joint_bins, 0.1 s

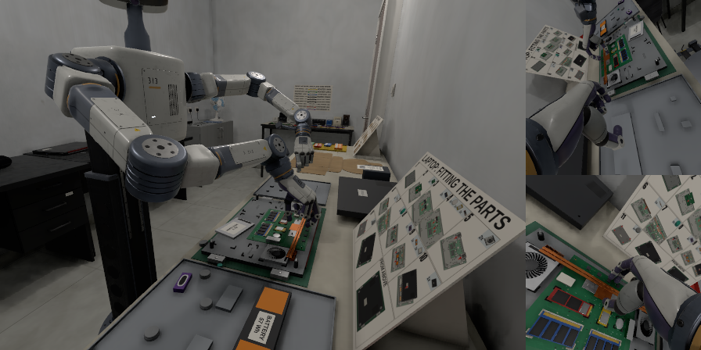R joints 62 18 -82 91 32 -79 75, 572 5 36, -7 1 -100, 100 1 -7, 39, tips 15 20 125, 24 74 125, 6 74 125, -10 40 66, -21 39 60. L joints 107 67 -132 96 -46 44 107, 495 323 91, 0 0 -100, -27 96 0, 34, tips 15 -13 109, 15 -80 110, 6 -44 75, -10 -40 66, -21 -39 60. Torso joints 712. Base. Camera 693 -665 380, -32 90 -30, 94 34 3

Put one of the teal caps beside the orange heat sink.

128 135 130 139 129 124 129 141 128 124 128 128 132 128 128 132 128 128 128 128 128 128 128 128 128 128 128 128 128 128 89 128 128 128 128 128 128 128 128 128 128 128 128 128 128 128 128 128 128 128
